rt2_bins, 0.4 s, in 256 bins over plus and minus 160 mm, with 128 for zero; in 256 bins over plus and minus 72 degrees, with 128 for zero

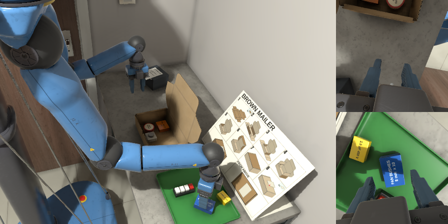R 521 -349 868, 8 -7 -99, -69 -72 0, 67. L 425 221 951, 0 -7 -100, -100 -3 0, 40. Base. Camera 135 -760 1726, 32 68 -66, 93 -35 9

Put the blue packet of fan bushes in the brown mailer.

0 130 126 91 128 128 128 181 128 128 128 128 128 128 146 128 128 128
